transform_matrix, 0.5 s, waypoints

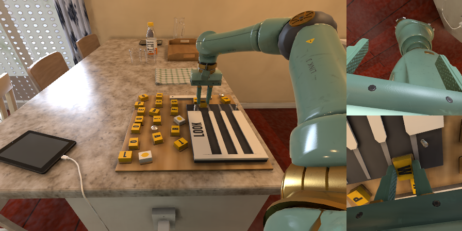R 486 -564 50, -5 6 -100, 70 72 1, 26. L 321 189 315, 0 0 -100, 0 -100 0, 110. Base. Head -45 36. Camera 156 -62 404, 57 -57 -59, -71 -71 0
right matrix: -0.716 0.696 -0.051 0.486 0.693 0.718 0.059 -0.564 0.077 0.007 -0.997 0.050; gripper: 0.026
left matrix: 1.000 0.000 -0.002 0.321 0.000 -1.000 0.002 0.189 -0.002 -0.002 -1.000 0.315; gripper: 0.110
base: 0.000 0.000 0.000
head: -0.785 0.628

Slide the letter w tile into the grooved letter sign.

right matrix: -0.719 0.695 -0.003 0.468 0.695 0.719 0.014 -0.547 0.012 0.008 -1.000 0.045; gripper: 0.000
left matrix: 1.000 0.000 0.000 0.321 0.000 -1.000 0.000 0.189 0.000 0.000 -1.000 0.314
base: 0.000 0.000 0.001
